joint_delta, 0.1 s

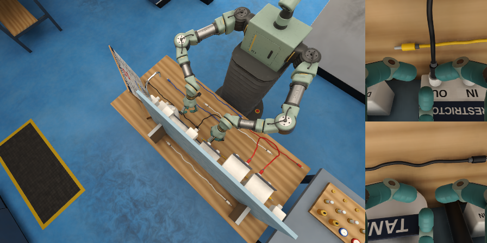R joints 81 33 -103 94 87 -73 32, 575 -150 103, 28 8 -96, 52 83 22, 24, tips 0 -20 133, 17 10 133, -18 10 133. L joints 83 25 -108 87 85 -68 25, 605 106 96, 33 -7 -94, -37 91 -20, 24, tips 0 20 133, 18 -10 133, -17 -10 133. Torso joints 387. Base. Camera 910 212 1301, -20 -26 -94, -70 71 -5

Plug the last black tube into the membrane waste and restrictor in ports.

R505542486524486475613501t500500500i501501500m500500500 L514455482478532439665500t500501500i500500500m500500500 B500500500
